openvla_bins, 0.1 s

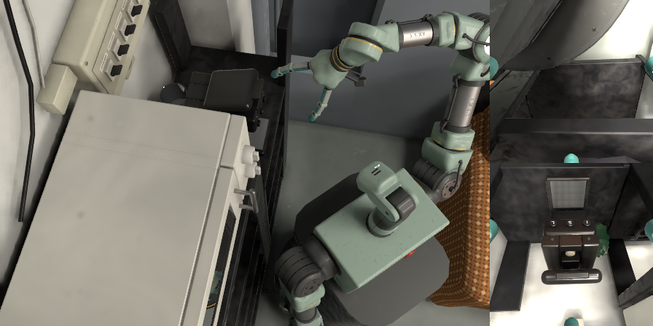R 149 -195 1161, -43 24 87, -61 63 -48, 142, tips 0 -82 147, 71 41 147, -71 41 146. L 169 564 1931, -1 25 97, 25 94 -24, 142, tips 0 82 147, 71 -41 147, -71 -41 147. Camera 2484, -7 -34 -94

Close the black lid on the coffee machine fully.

125 127 130 128 128 128 255 128 128 128 128 128 128 128 128 128 128 128 128 128 128 128 255 128 128 128 128 128 128 128 128 128
